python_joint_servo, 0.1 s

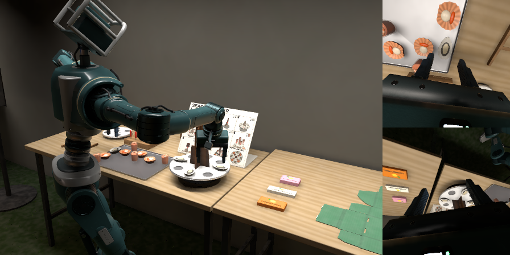R joints 105 82 -111 115 -80 68 -36, 401 -330 1012, 13 29 -95, -91 42 0, 82. L joints 41 107 -85 119 80 -47 -133, 217 488 873, 0 0 -100, -51 86 0, 52. Torso joints 459. Base. Camera -181 -1388 1543, 40 86 -32, 90 -43 0
right.servo_j([1.828, 1.430, -1.932, 2.004, -1.397, 1.191, -0.620])
right.gripper.move(0.082)
left.servo_j([0.718, 1.869, -1.485, 2.078, 1.396, -0.818, -2.319])
left.gripper.move(0.052)
torso.move(0.459)
base.move(0.000, 0.000, 0.000)

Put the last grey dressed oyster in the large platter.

right.servo_j([1.853, 1.429, -1.954, 2.004, -1.393, 1.193, -0.620])
left.servo_j([0.724, 1.873, -1.485, 2.081, 1.398, -0.823, -2.319])
torso.move(0.455)
